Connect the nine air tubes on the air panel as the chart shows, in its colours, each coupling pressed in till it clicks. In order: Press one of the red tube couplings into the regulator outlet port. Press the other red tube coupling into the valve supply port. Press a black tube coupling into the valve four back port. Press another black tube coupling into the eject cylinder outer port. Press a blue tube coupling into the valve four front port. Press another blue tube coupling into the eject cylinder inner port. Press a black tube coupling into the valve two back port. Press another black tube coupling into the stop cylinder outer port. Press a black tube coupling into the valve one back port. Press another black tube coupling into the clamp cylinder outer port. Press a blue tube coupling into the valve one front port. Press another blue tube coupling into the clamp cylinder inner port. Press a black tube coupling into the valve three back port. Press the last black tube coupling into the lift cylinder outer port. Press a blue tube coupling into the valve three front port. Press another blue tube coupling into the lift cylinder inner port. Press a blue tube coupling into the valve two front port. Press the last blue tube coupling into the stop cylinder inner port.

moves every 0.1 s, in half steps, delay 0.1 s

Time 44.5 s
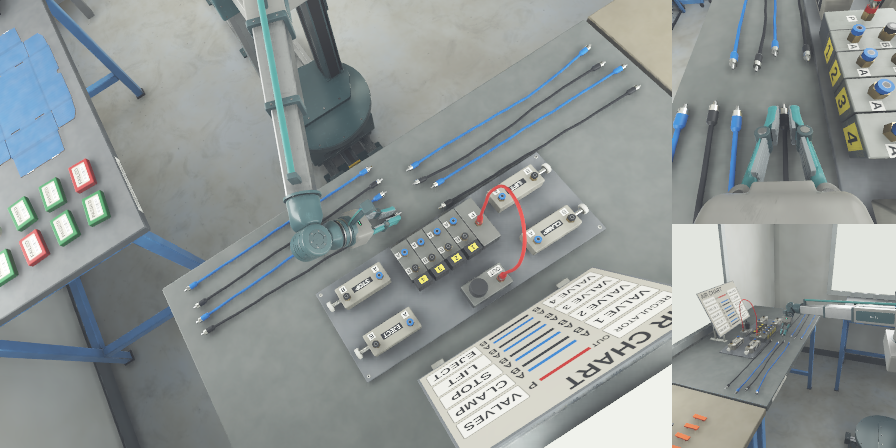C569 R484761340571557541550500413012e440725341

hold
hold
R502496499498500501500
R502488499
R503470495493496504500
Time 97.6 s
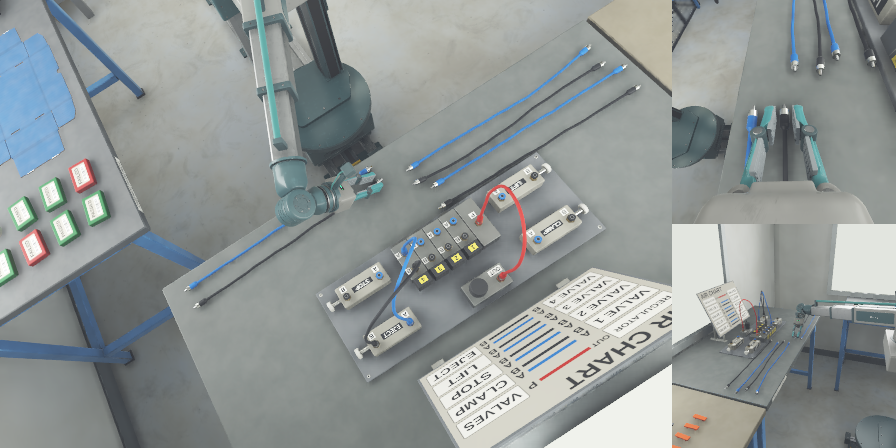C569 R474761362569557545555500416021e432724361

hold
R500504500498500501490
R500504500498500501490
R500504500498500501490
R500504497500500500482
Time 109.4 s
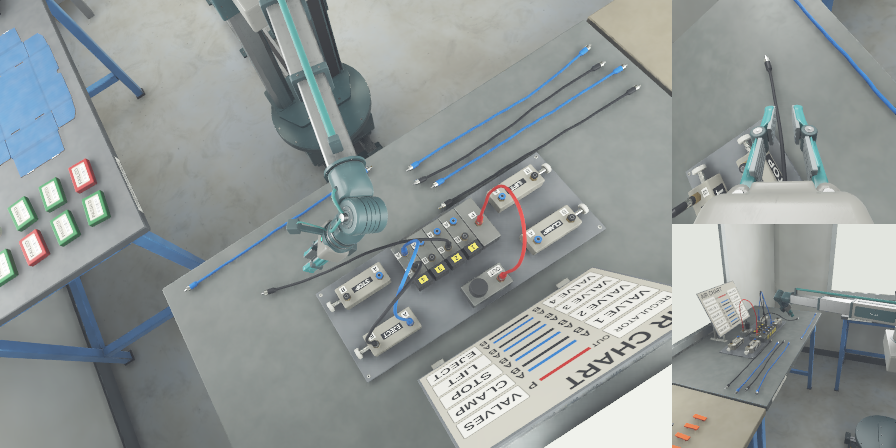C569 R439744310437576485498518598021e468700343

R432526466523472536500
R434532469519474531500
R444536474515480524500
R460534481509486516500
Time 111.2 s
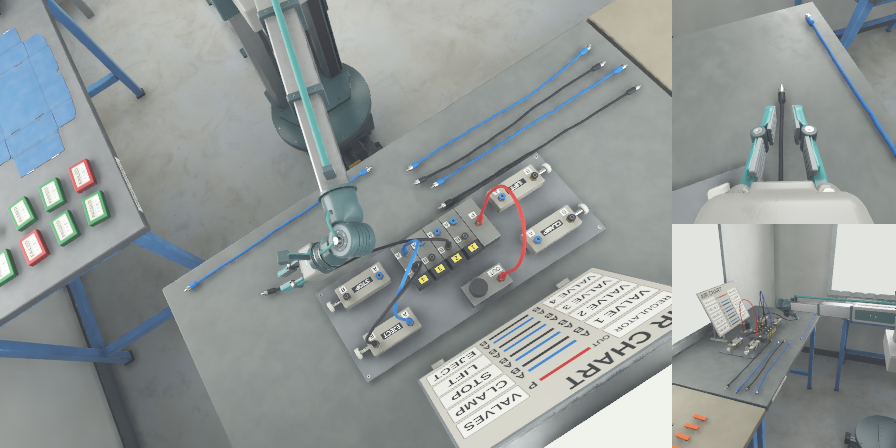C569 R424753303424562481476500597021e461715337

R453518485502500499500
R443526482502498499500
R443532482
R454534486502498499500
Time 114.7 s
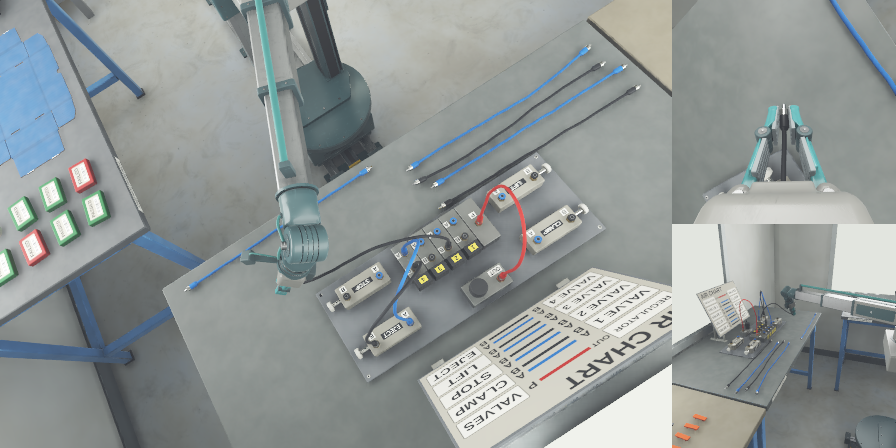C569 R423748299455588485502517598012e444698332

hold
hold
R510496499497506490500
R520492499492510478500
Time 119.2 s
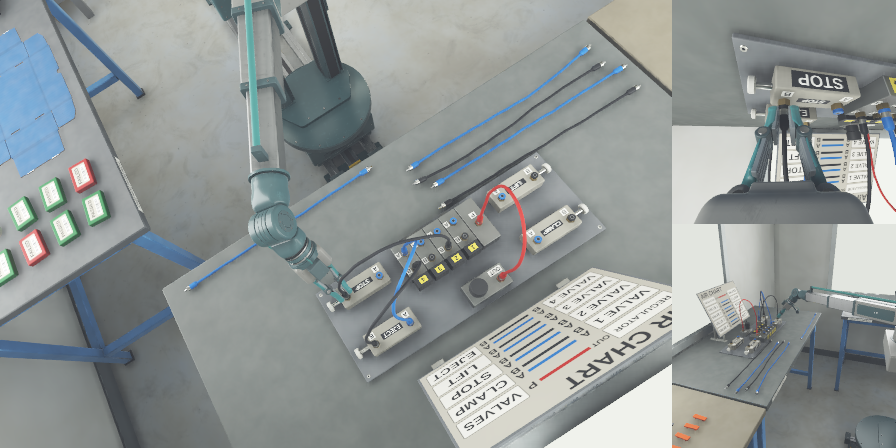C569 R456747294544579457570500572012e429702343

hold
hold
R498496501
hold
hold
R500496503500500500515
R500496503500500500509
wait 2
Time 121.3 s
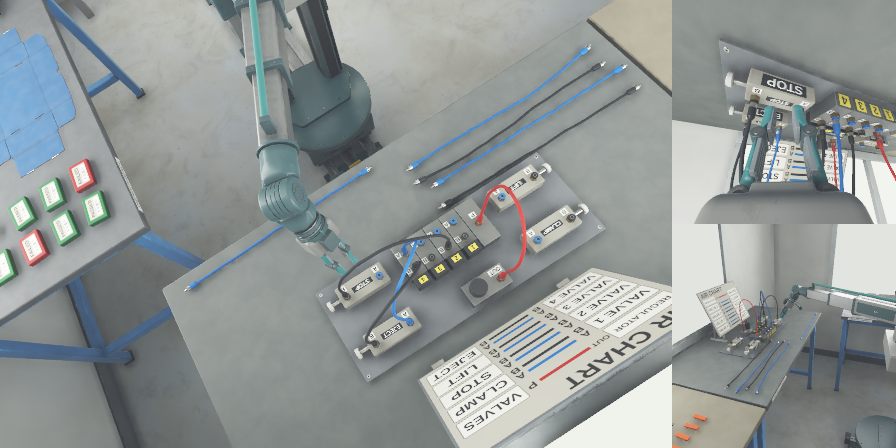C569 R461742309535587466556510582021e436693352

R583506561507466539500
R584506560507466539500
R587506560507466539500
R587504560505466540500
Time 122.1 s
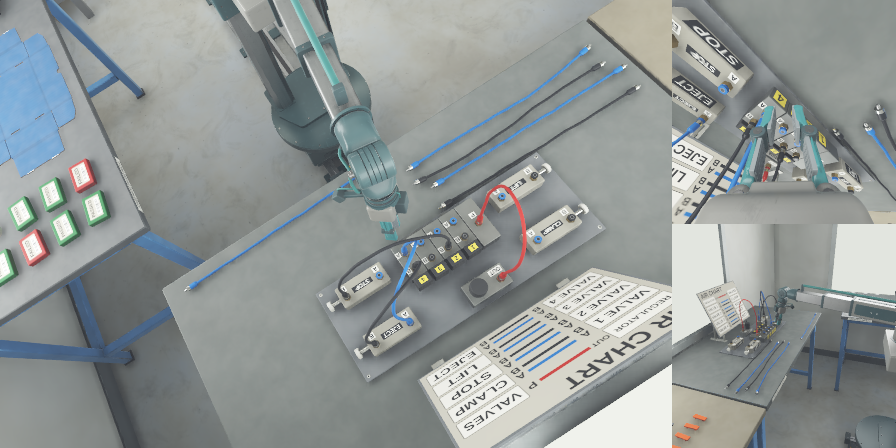C569 R488743328506598479517520597021e472689362

R590504560507466539500
R589504559507466539500
R589506559507466539500
R589506559505466540500
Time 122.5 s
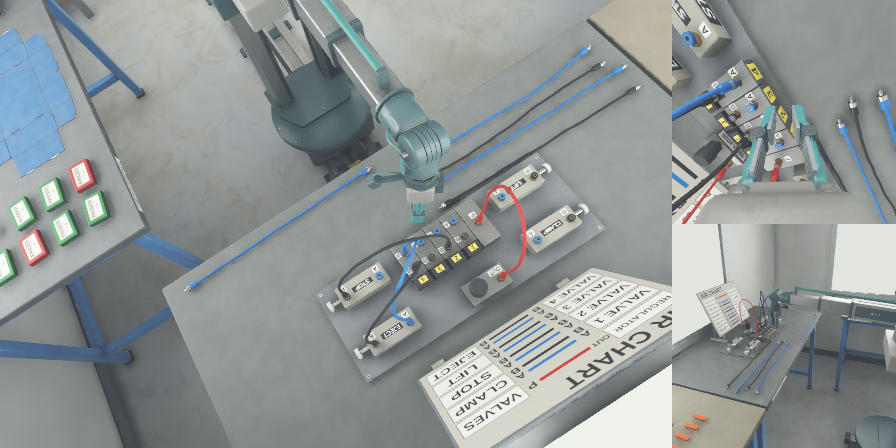C569 R501744337489598481495518598021e493690368

R587506557505466540500
R587508557505466540500
R585510557505466537500
R583514555505468537500
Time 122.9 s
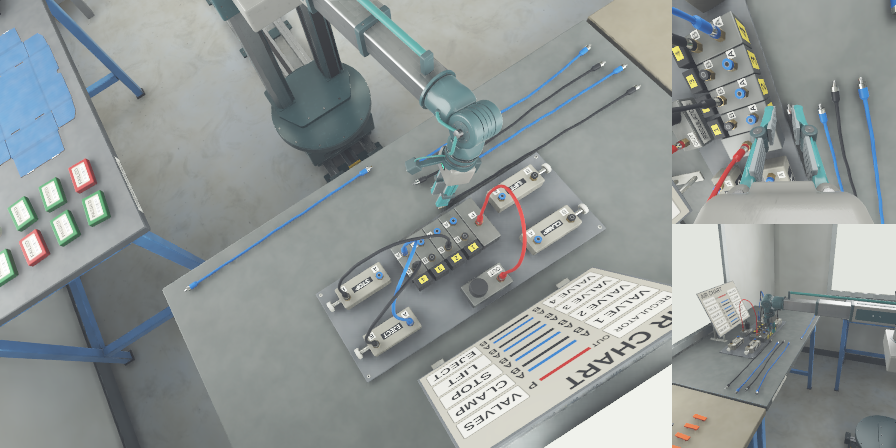C569 R515745346472594480474512596021e513692376

R575520552506470535500
R565528542504472533500
R546532532504478526500
R527534519503486516500
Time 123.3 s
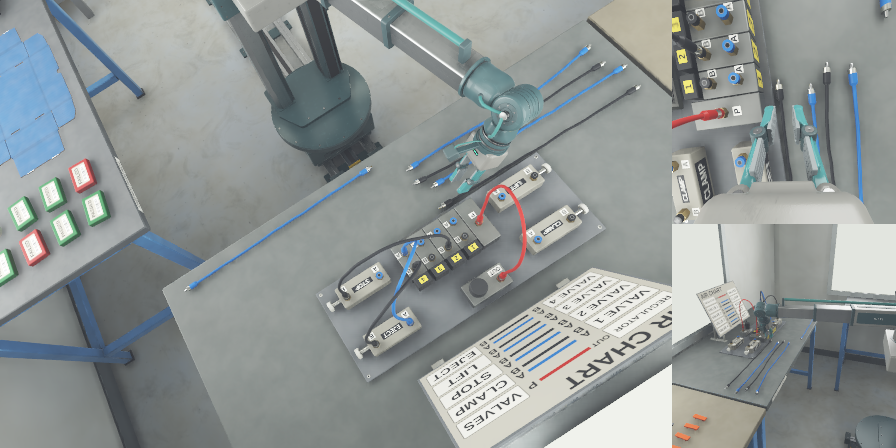C569 R526748354458588477457504590021e531697384

R512528511502492509500
hold
hold
hold
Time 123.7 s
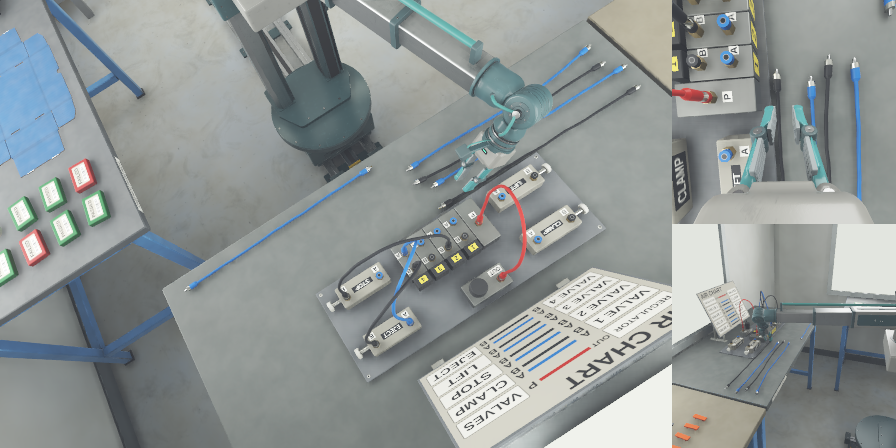C569 R528752355455586475452500588021e537703387

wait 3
R499502498
hold
hold
R495502494
R485502489
R471506478
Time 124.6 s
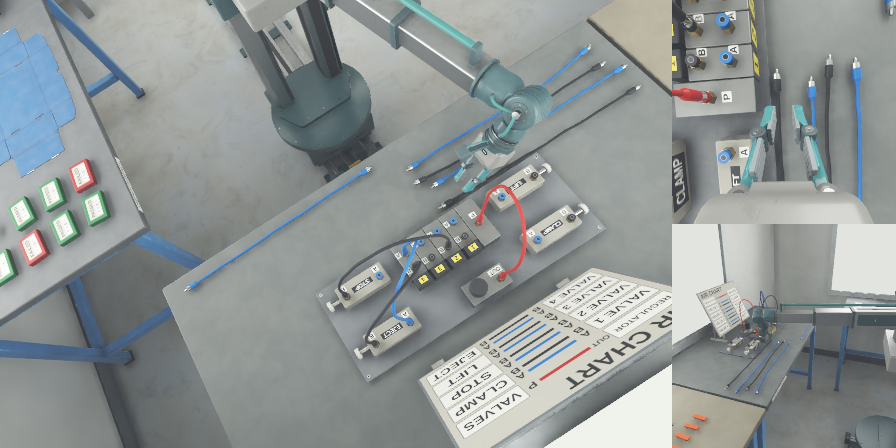C569 R528753355455586475452500588021e537703387

R456510469498498501500
R452516465
R454522468
R465526474
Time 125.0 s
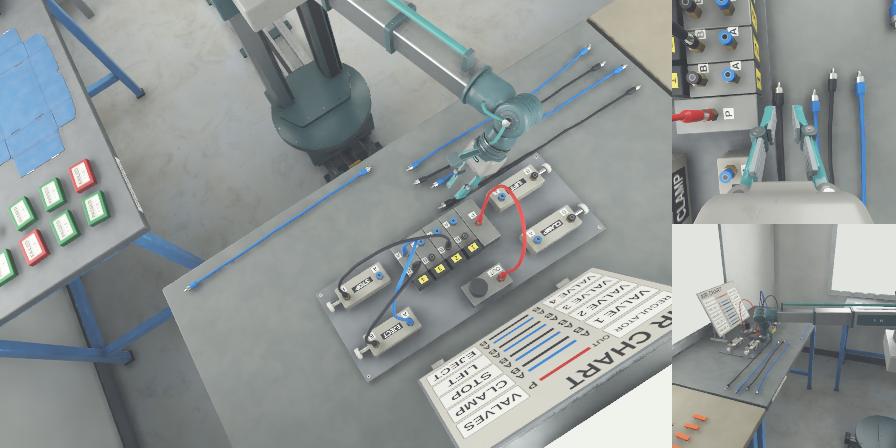C569 R523754351455585475452500588021e532704384

R476526484
R487522490
R493518495
R496514501
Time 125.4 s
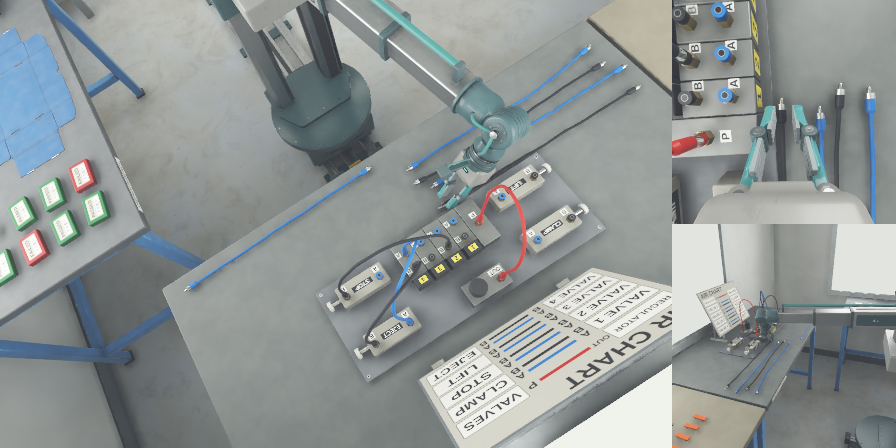C569 R518758348455585475451500587021e528708381

R497510505
R495506510
R495504512
R493504514501500502500
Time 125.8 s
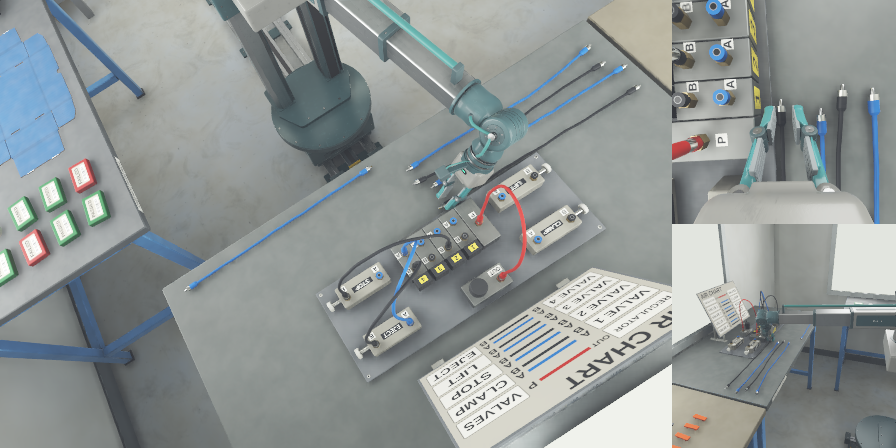C569 R518759348455585474451501587021e527709382

R492506515
R493506511
R497508505
R498510501
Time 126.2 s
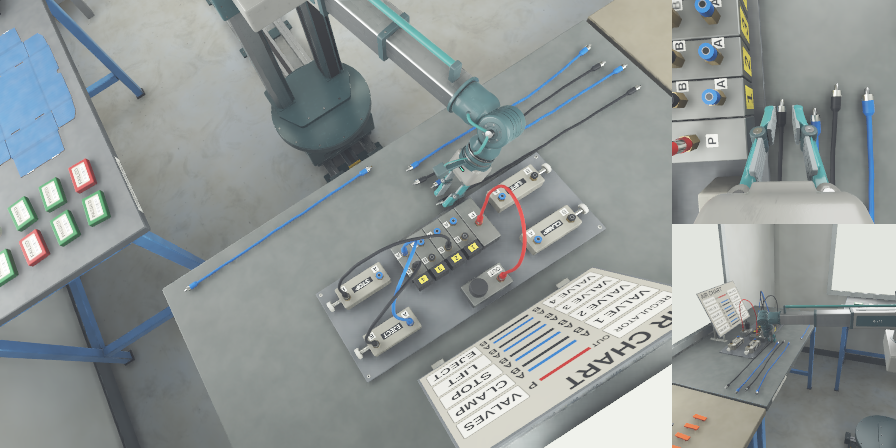C569 R517760350454585474451500587021e526710384

R500512500500500500479
R500510500
hold
hold
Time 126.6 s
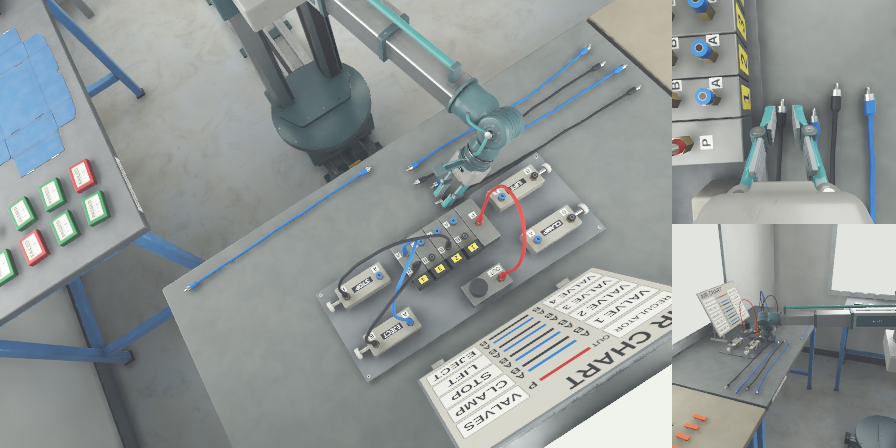C569 R516761350454585474451500587020e526711384

hold
hold
hold
hold
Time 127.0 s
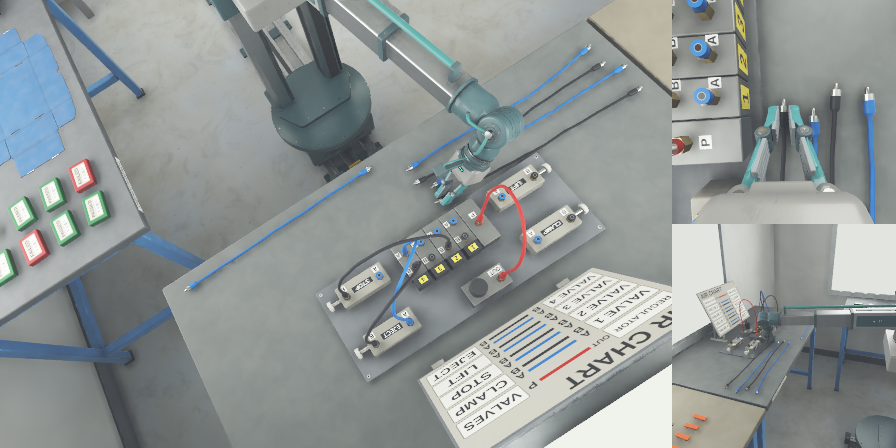C569 R516761350454585474451500587012e526711384

hold
R502504499
R502494499
R500482497500500497500
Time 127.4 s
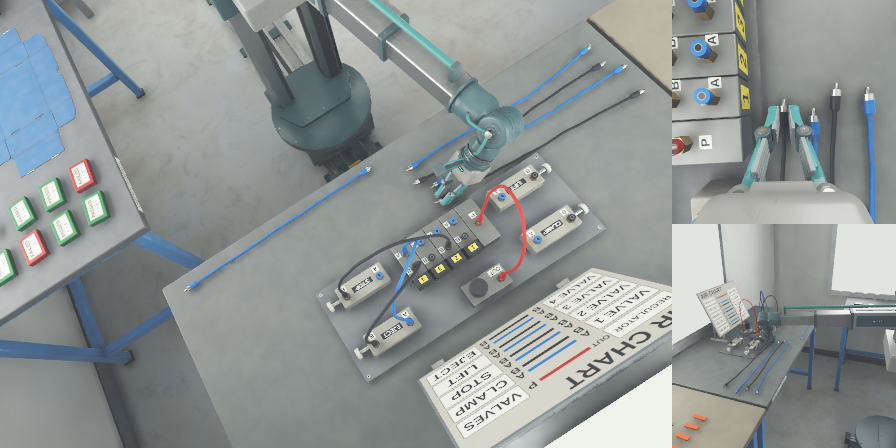C569 R516761350454585474451500587012e526711384

R500462494498506491500
R501446492496512483500
R500442487492518472500
R501448483492524465500
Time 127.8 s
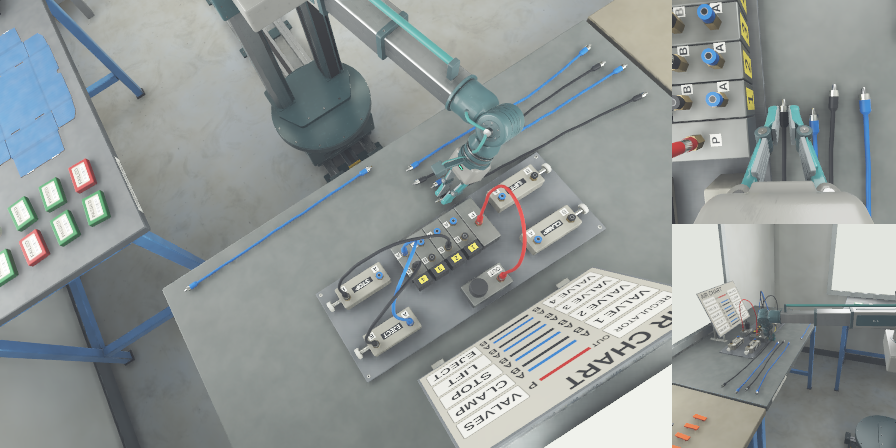C569 R517757350456586475453502588012e525707383

R502458480489526459500
R503468479489528457500
R503474479491528458500
R503480482490526461500
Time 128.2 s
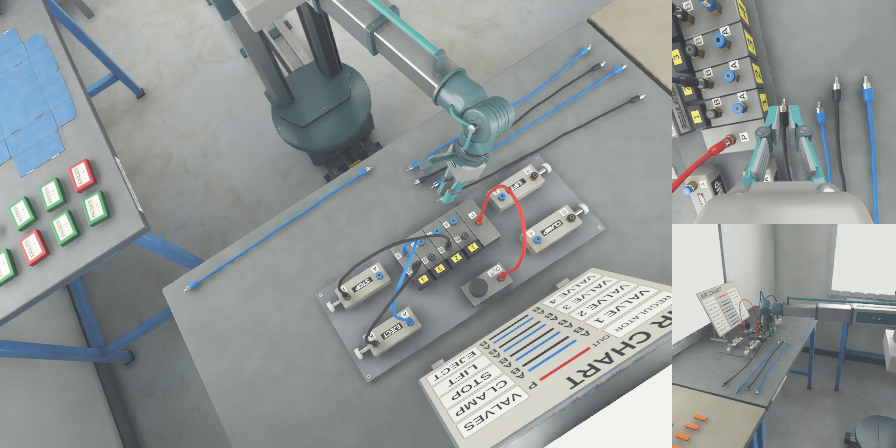C569 R517750347471592475467515593012e518697381

R502486487492518472500
R502492493
R500498497499504493500
hold
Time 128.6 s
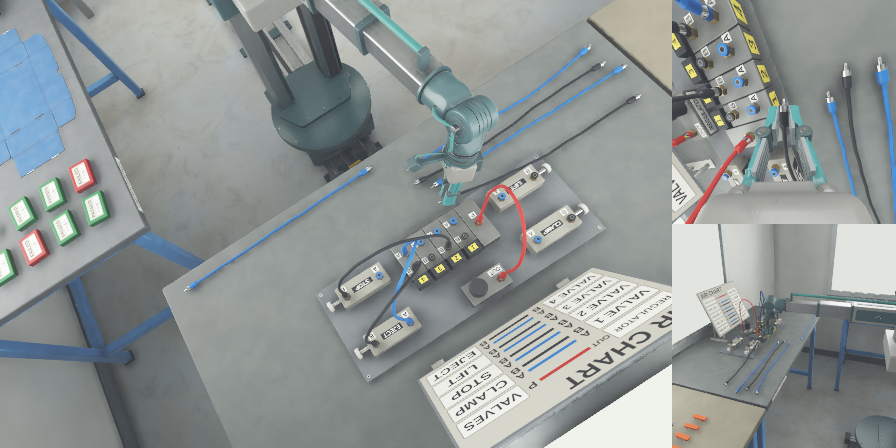C569 R517747345484595474481523595012e512694380

R500500500
hold
R500498500499502498500
R500496494497508490500
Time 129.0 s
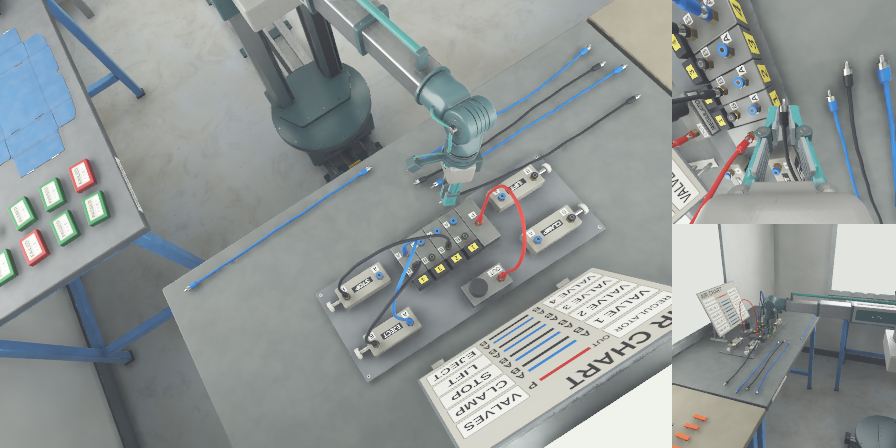C569 R517747345485595474482523596012e511693380

R502492490495516478500
R503488485493522467500
R503484485490526461500
R501484483489528457500
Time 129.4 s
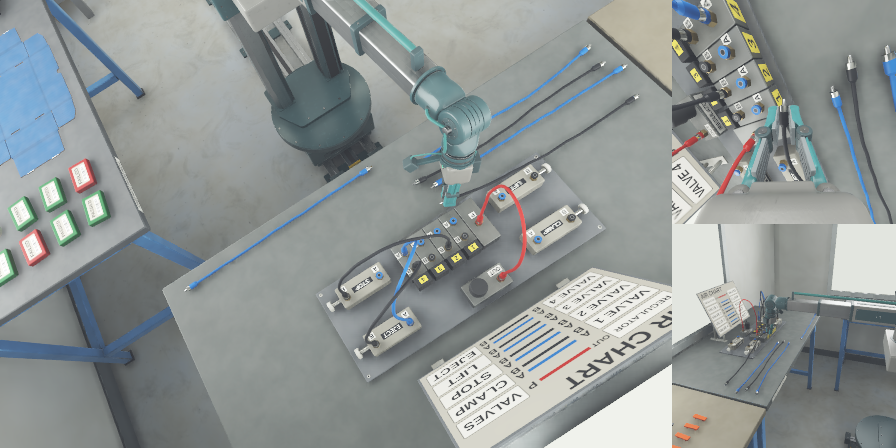C569 R518746344491596473490526596012e508692379

R501484483489530457500
R503484482489530457500
R503484482489530457500
R503486482491530455500
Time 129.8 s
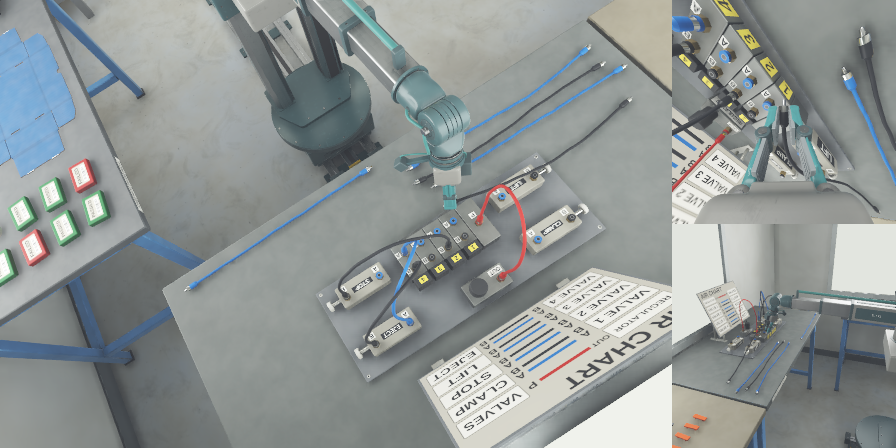C569 R518744341509594468511531594012e500691380

R504486483490530454500
R503486485490530454500
R501486483489530457500
R501486483489530457500
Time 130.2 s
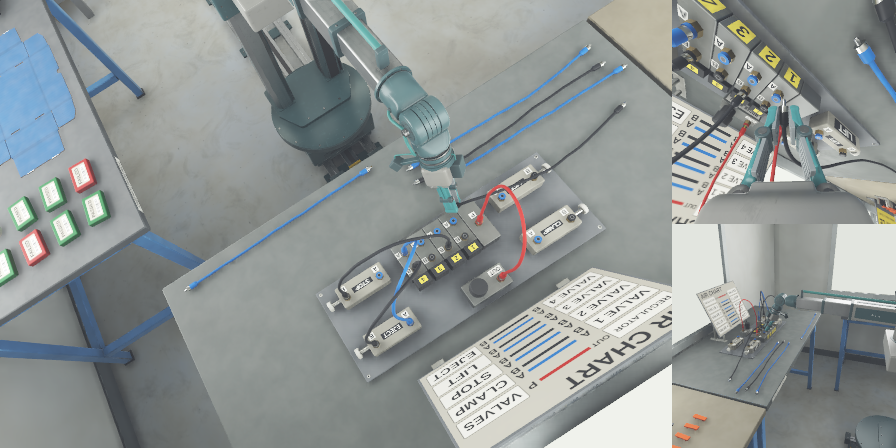C569 R519742338525588460534530589012e492692382

R501486483489530457500
R501488483491530455500
R500486482491530455500
R502486480491530455500
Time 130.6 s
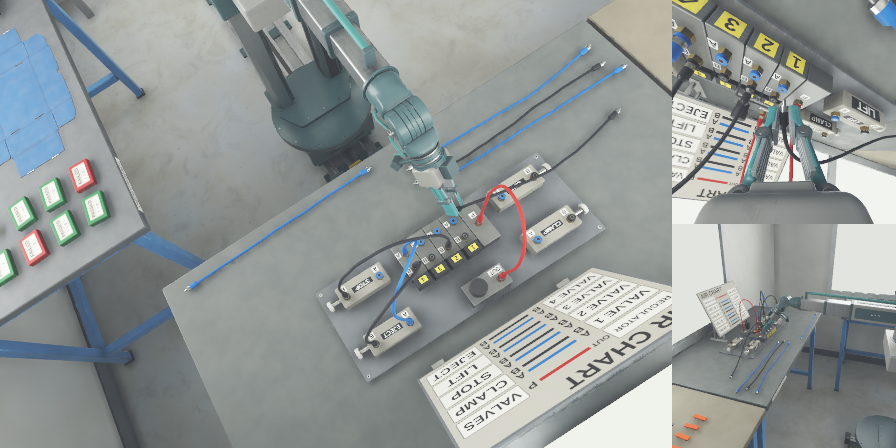C569 R519740336537579451554525581012e486695385

R502486480489530457500
R502492477489530457500
R505498475489528457500
R511512467490526461500
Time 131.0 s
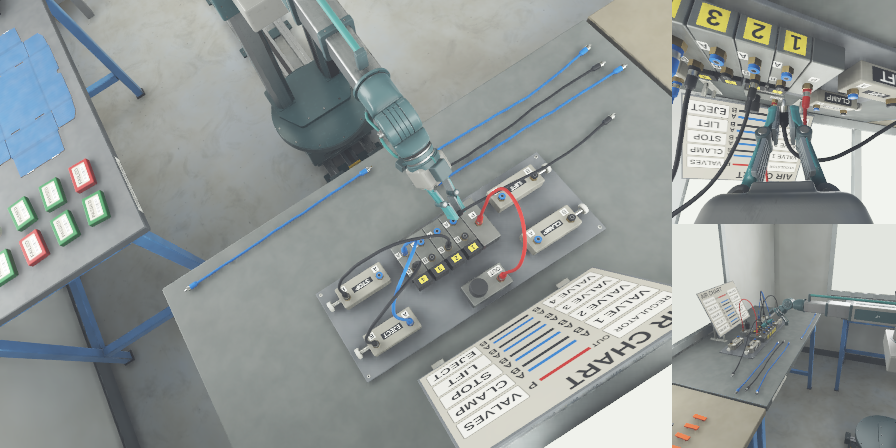C569 R519738332545567441571514570012e482700388

R517522462493522467500
R519530463495516475500
R517528470
R511520483
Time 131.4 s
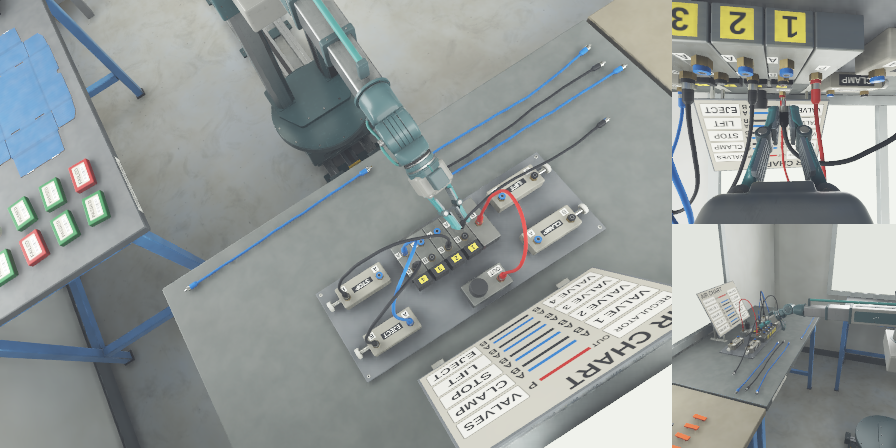C569 R521740327549555432580502560012e482707388

hold
hold
hold
hold
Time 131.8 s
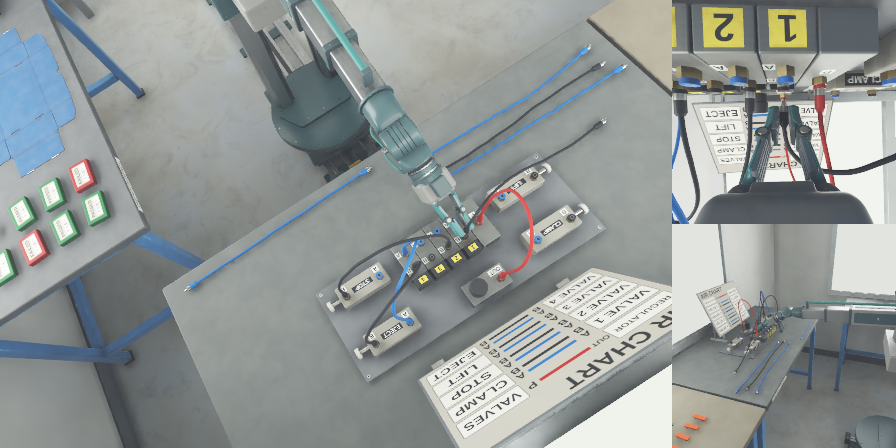C569 R523743325550553431581500558012e483710386

hold
hold
hold
R498506501497500500500
R498510501494500500500
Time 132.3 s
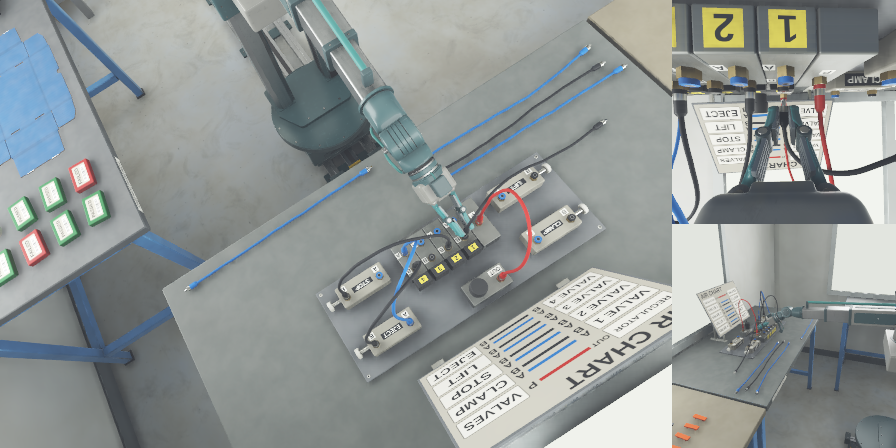C569 R523743325550553431581500558012e483710386

R498516501493500501500
R500518500
R500522500
R502524499
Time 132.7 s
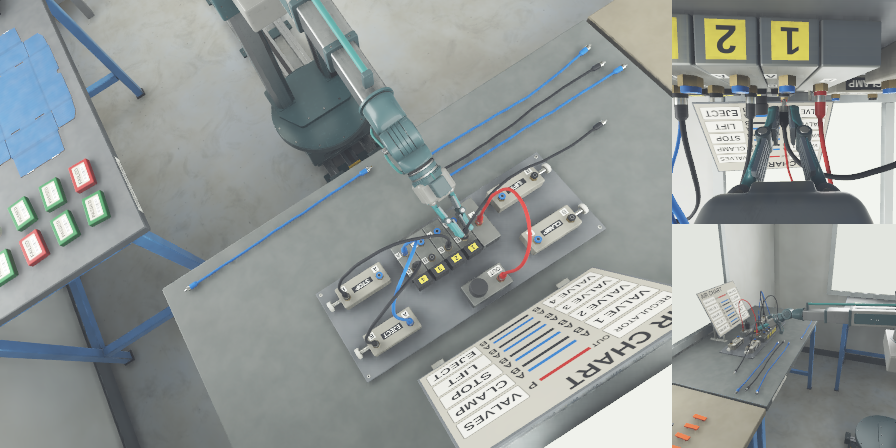C569 R523745325549551430581502558012e483713387

R500524497
R502526496
R502524496
hold
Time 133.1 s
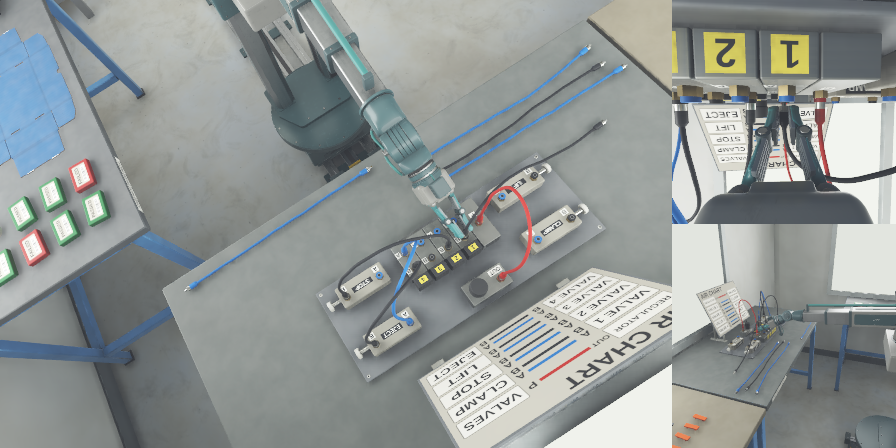C569 R523747325550550429581502558012e483716387

R500508497
R500504500
R500500500
R500498500
